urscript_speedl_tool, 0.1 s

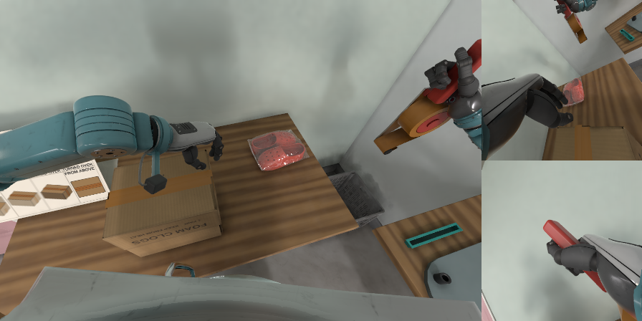R 396 234 397, -98 -21 3, 11 -37 92, 0, tips 59 71 93, 21 36 77, 5 38 65. L -75 369 270, 10 99 10, -72 14 -68, 21, tips 15 -29 125, 21 -65 126, 4 -65 125. Base. Head 4 54. Camera 1496, 0 81 59, 100 0 0

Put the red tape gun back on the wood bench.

speedl(in_tool([-0.103, 0.109, 0.044, -0.52, -0.85, -0.44]), a=5) # right
rq_move(254) # right
set_thumb([0.000, 0.000, 0.000]) # right
set_index([0.000, 0.000, 0.000]) # right
set_middle([0.000, 0.000, 0.000]) # right
speedl(in_tool([0.000, 0.000, 0.000, 0.00, 0.00, 0.00]), a=5) # left
rq_move(201) # left
set_thumb([0.000, 0.000, 0.000]) # left
set_index([0.000, 0.000, 0.000]) # left
set_middle([0.000, 0.000, 0.000]) # left
set_base([0.000, 0.000, 0.00])
set_head([0.00, 0.00])
